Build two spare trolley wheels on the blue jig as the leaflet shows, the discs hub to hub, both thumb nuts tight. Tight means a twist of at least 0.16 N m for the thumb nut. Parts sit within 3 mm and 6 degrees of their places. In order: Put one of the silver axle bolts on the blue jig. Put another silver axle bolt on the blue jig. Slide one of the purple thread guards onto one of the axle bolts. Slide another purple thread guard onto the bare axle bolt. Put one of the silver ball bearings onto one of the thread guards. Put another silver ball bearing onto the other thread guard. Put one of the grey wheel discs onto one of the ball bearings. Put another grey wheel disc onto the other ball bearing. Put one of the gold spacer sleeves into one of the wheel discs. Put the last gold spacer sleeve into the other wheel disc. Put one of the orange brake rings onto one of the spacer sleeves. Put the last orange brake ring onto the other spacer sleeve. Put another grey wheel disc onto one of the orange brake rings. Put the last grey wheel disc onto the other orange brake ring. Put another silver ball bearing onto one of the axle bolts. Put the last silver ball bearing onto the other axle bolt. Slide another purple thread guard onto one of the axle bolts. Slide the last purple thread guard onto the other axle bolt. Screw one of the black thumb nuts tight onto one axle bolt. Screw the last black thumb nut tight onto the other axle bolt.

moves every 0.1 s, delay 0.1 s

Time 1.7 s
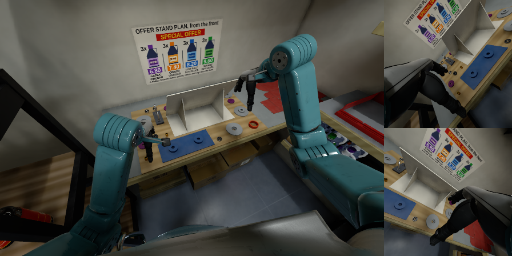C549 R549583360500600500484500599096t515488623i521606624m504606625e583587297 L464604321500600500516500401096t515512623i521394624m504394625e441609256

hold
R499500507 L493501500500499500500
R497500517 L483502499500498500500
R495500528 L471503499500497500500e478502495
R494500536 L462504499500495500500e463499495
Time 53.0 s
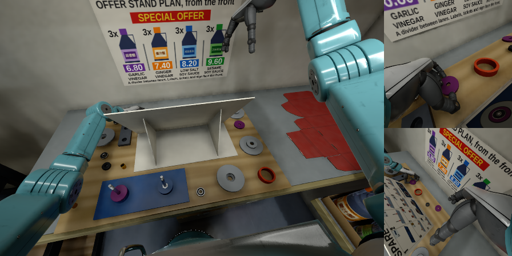C549 R536543370490593465452526584096t515488623i521606624m504606625e574536315 L442631373547588500499500400030t517484607i516422608m506456574e419587277

Lt500491499i501510498
Lm500500497
Lt500489497i502511496m500500497
Lm500500497
L500502499i502511497m500500497
L500498499m500500497
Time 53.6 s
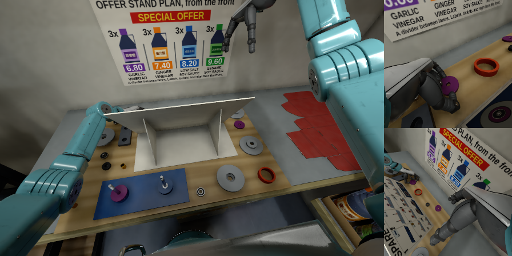C549 R536543370490593465452526584096t515488623i521606624m504606625e574536315 L442631373547588500500500400028t517483607i516423607m506456569e419587277

L500494500
L499490500i501511497m500500497
L499488500
L500487500m500500497
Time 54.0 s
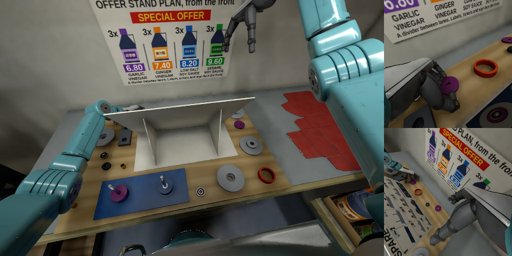C549 R536543370490593465452526584096t515488623i521606624m504606625e574536315 L442629373546589500499500400028t517482607i516422608m506456566e419587277

L500487500
L500492500
L500497500t500491498m500499499
hold
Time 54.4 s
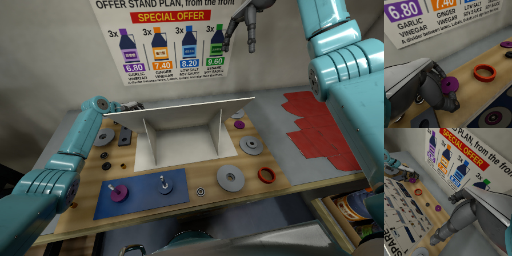C549 R536543370490593465452526584096t515488623i521606624m504606625e574536315 L442624373546589500499500400027t517482607i516422608m506456563e418587277

hold
L494499493500502499500
L487498484500505500500
L479498474501507500500
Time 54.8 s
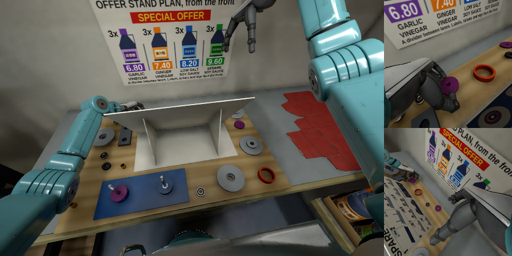C549 R536543370490593465452526584096t515488623i521606624m504606625e574536315 L441624372547588499498500400028t517482607i516423608m506455563e417587276

L476497466501509500500
L476496461501510500500
L478495459501511499500
L481493458500511499500
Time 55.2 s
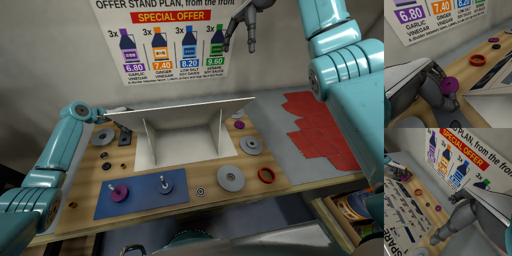C549 R536543370490593465452526584096t515488623i521606624m504606625e574536315 L432622358546589495487502401028t517482607i516423608m506455563e408592266

L485492457500511499500
L491490456500511499500
L497489456501511500500
L503488456501511500500
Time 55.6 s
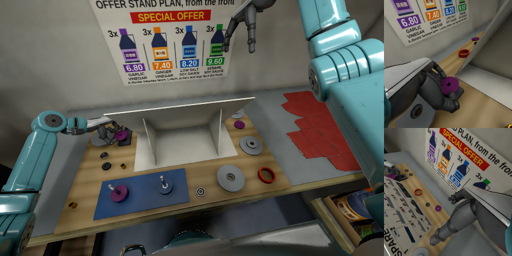C549 R536543370490593465452526584096t515488623i521606624m504606625e574536315 L425619340545588489471503404028t517482607i516423608m506455563e399595253

L509487457500511499500
L516486459500511499500
L522486462500511499500
L527486465500511499500e500504484
